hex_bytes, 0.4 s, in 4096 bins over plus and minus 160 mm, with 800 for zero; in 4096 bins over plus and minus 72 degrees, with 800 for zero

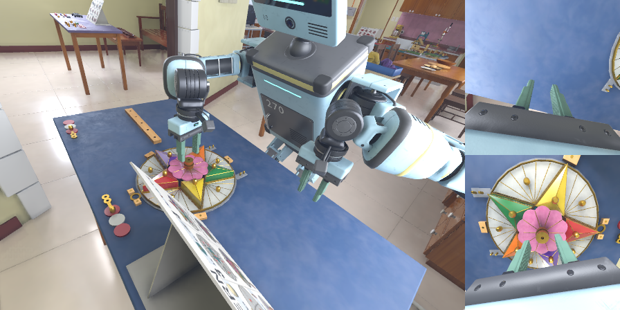R -76 403 545, 0 100 0, -59 0 -81, 48. L 254 388 417, 0 100 0, -71 0 71, 34. Base. Camera 495, 8 58 81, 99 -14 0

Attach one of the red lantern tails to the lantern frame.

8008008008008008008F9800800800800800800B1A91170C800
